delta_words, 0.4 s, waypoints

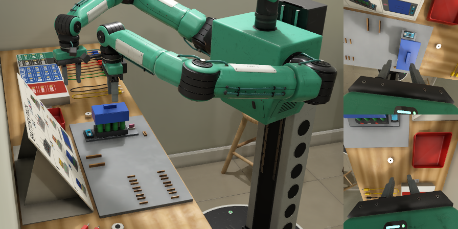R -339 775 1727, 1 100 -1, -88 1 -47, 36. L -172 743 1553, 0 100 0, -31 0 95, 51. Camera 1767, 1 46 89, 100 -3 0

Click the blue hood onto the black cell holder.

R near 1 tipaway 0 L right 48 up 16 near 69 open 11
